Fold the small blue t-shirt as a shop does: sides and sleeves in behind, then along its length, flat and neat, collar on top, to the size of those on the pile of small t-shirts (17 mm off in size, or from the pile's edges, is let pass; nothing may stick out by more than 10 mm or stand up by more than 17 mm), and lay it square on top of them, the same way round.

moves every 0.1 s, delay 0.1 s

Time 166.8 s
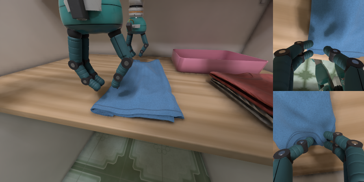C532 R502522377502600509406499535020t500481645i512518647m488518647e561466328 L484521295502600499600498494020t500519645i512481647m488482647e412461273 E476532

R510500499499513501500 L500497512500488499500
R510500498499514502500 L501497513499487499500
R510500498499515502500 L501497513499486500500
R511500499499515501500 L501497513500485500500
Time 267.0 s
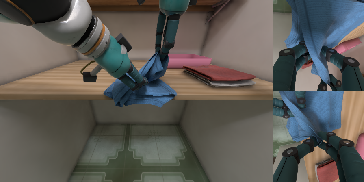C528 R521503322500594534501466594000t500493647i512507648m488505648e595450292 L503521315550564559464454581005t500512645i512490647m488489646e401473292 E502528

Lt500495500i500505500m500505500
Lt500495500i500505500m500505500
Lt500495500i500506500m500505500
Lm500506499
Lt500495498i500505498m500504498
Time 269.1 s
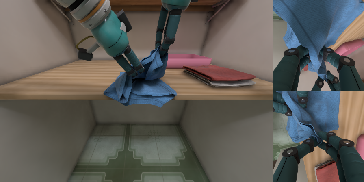C528 R521500323493594533503467594000t500493647i512507648m488505648e598450291 L501513318544574551474456586000t500507647i512495648m488494648e401457293 E502528

R500496504499500503500 L496487508494502506500
R500497504499500503500 L497485509494502506500e503478500
R501497504499500503500 L496484509495503506500e503479499
R501497504499500503500 L495486508495502505500e503484499
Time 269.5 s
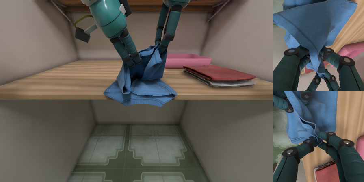C528 R520499325489594531504469595000t500493647i512507648m488505648e600450290 L499506321539582543481462590000t500507647i512495648m488494648e402448293 E502528

R500497504499499503500e503498498 L495487508494502505500e504486499
R499497504499499503500 L496488510494502506500
R500496504499500503500 L497488510495502505500
R502499504498500502500 L497491508496502504500
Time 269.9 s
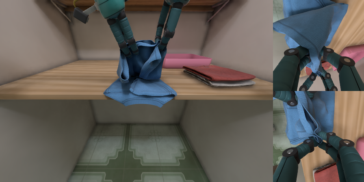C528 R520497327485594530505470595000t500493647i512507648m488505648e601450289 L497501324534587535487467594000t500507647i512495648m488494648e404444293 E502528

R502497504499500502500 L497490507496502504500
R501498503499500502500 L498491506497502504500
R500499502 L498494505497501503500
R500500501500500501500 L499497503
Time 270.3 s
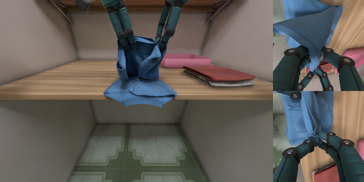C528 R521497328482594528506473596000t500493647i512507648m488505648e602450289 L496497327529591529491472596000t500507647i512495648m488494648e406441294 E502528

hold
R500500500
hold
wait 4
B501500500
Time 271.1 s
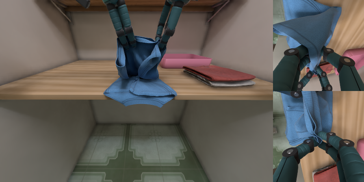C528 R521497328481594528506473596000t500493647i512507648m488505648e602451289 L495497328528592527492474596000t500507647i512495648m488494648e407441294 E502528

B509501500
B523501499
B539501499
B550501499
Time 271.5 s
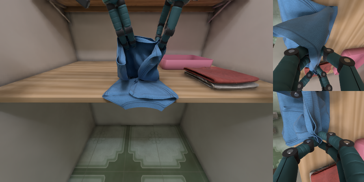C527 R520500332481594529506472596000t500493647i512507648m488505648e601455291 L495501331528592528492473596000t500507647i512495648m488494648e406445296 E502528

R501502504499500500500 B555502499
R500500501 B553502498
B545501498
B533501499
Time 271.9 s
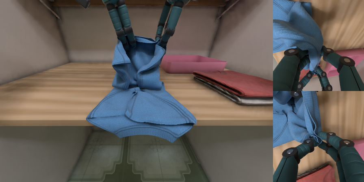C528 R515500335481594527506473596000t500493647i512507648m488505648e597454294 L490500334529592527492474596000t500507647i512495648m488494648e401444300 E502528

B517500500
hold
hold
hold
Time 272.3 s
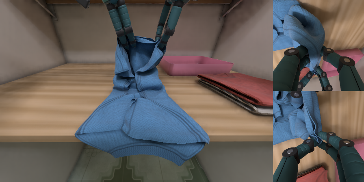C529 R520501330481594527505473596000t500493647i512507648m488505648e602454291 L495501329528592528491474596000t500507647i512495648m488494648e406445294 E502528

hold
hold
hold
hold
